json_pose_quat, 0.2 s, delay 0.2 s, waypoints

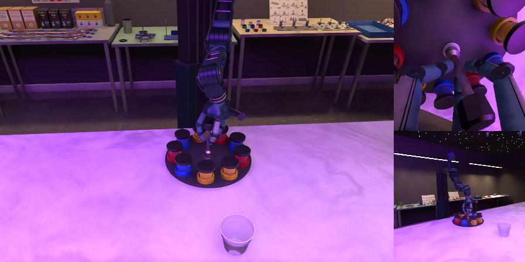R 416 -442 86, -2 -29 -96, -9 -95 30, 22, tips 0 -19 153, 16 9 153, -17 10 152. Base. Camera 1013 -1057 671, -62 57 -54, 68 73 0
{"arm": {"position": [0.416, -0.442, 0.086], "rotation": [0.149, 0.988, -0.049, -0.003], "gripper": 0.022, "thumb": [0.000, -0.019, 0.153], "index": [0.016, 0.009, 0.153], "middle": [-0.017, 0.010, 0.152]}, "base": [0.000, 0.000, 0.000]}

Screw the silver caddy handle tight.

{"arm": {"position": [0.417, -0.442, 0.086], "rotation": [0.148, 0.971, 0.187, 0.027], "index": [0.015, 0.009, 0.153], "middle": [-0.016, 0.009, 0.153]}}
